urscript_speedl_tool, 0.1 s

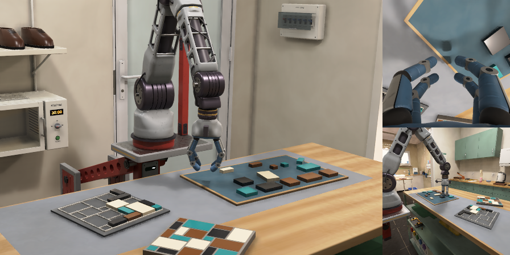R 56 495 1574, -1 100 0, 99 1 -11, 31, tips 18 -24 147, 18 23 147, -18 23 147, -18 -23 147. Camera 570, 1 23 97, 100 -2 0

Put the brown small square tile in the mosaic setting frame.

speedl(in_tool([0.165, 0.149, 0.001, -0.01, -0.04, 0.67]), a=5)
rq_move(192)
set_thumb([0.000, 0.000, 0.000])
set_index([0.000, 0.000, 0.000])
set_middle([0.000, 0.000, 0.000])
set_ring([0.000, 0.000, 0.000])
